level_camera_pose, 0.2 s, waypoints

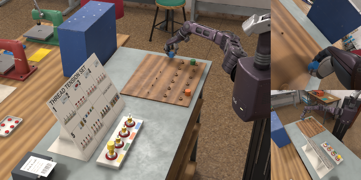R 189 1083 1946, 0 100 0, -98 0 20, 22, tips 13 21 104, 18 55 106, 3 56 105, -11 49 102, -23 50 92. Base. Camera 1127, -1 57 82, 100 2 0
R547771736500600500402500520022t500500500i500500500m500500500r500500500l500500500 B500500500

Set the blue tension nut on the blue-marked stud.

R547767736500600500402500520008t502513497i499491497m500496499
